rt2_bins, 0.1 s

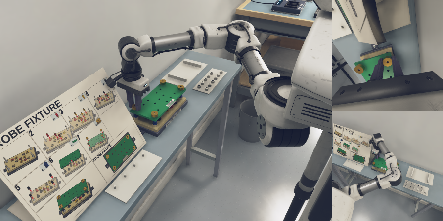R 737 -35 87, 0 0 -100, 100 -8 0, 23. Base. Camera 209 619 710, 41 -68 -61, -86 -51 -1

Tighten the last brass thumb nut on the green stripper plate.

0 128 128 128 128 128 104 254 128 128 128
